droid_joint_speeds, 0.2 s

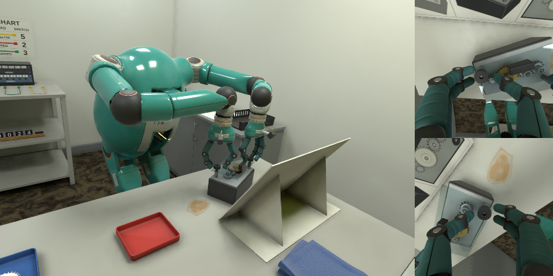R joints 93 43 -64 98 -98 95 37, 485 -62 126, 0 0 -100, -80 -60 0, 34, tips 0 -26 146, 12 25 147, -12 25 147. L joints 95 43 -65 87 -96 93 -37, 530 82 125, -1 -1 -100, -18 -98 1, 33, tips 0 26 145, 12 -24 147, -12 -25 147. Torso joints 430. Base. Camera 936 -712 519, -58 74 -35, 76 64 9

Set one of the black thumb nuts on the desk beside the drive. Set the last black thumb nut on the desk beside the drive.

[-0.06, -0.02, 0.07, -0.02, -0.04, 0.06, 2.20, 0.73, 0.000, 0.000, 0.000, 0.000, 0.000, 0.000, 0.000, 0.000, 0.000, 0.04, 0.02, -0.08, 0.02, 0.04, -0.06, -2.21, 0.74, 0.000, 0.000, 0.000, 0.000, 0.000, 0.000, 0.000, 0.000, 0.000, 0.002, 0.000, 0.000, 0.00]
